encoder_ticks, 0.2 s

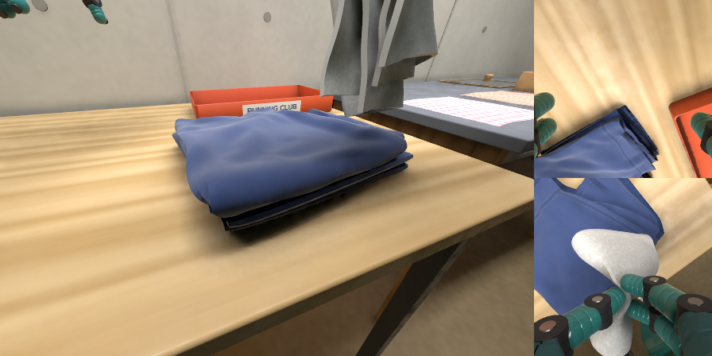R joints 128 83 -64 131 -62 102 25, 356 -204 261, 12 -8 -99, -56 -83 0, 0, tips 0 -6 146, 12 6 147, -12 10 146. L joints 116 46 -64 58 100 -100 -165, 621 116 203, -5 -17 -98, 89 -45 4, 110, tips 0 64 146, 12 -62 147, -12 -63 147. Torso joints 401. Base. Head -20 32. Camera 182 -31 149, 80 -29 -53, -34 -94 0
3504,2987,1324,3538,1339,3208,2327,0,0,-6,146,12,6,147,-12,10,146,3370,2567,1317,2713,3188,908,167,110,0,64,146,12,-62,147,-12,-63,147,401,0,0,2048,1821,2413

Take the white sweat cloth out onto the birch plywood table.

3507,2980,1323,3536,1340,3210,2334,0,0,24,125,12,-20,132,-12,-14,133,3367,2572,1319,2717,3189,909,166,111,0,65,146,12,-62,146,-12,-63,147,401,-3,8,2072,1821,2413
